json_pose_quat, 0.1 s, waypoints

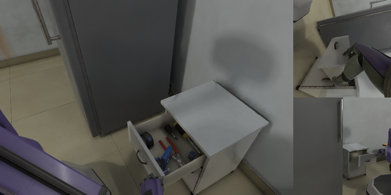R 214 -436 93, 62 -29 -73, 65 71 27, 51, tips 15 -1 122, 16 94 121, 6 36 86, -9 31 78, -18 32 70. Camera -80 -477 798, 71 20 -67, 28 -96 0
{"arm": {"position": [0.214, -0.436, 0.093], "rotation": [0.368, 0.382, 0.848, -0.006], "gripper": 0.051, "thumb": [0.015, -0.001, 0.122], "index": [0.016, 0.094, 0.121], "middle": [0.006, 0.036, 0.086], "ring": [-0.009, 0.031, 0.078], "little": [-0.018, 0.032, 0.070]}}

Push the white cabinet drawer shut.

{"arm": {"position": [0.214, -0.436, 0.089], "rotation": [0.375, 0.375, 0.848, -0.009], "thumb": [0.014, -0.001, 0.122], "little": [-0.018, 0.032, 0.071]}}
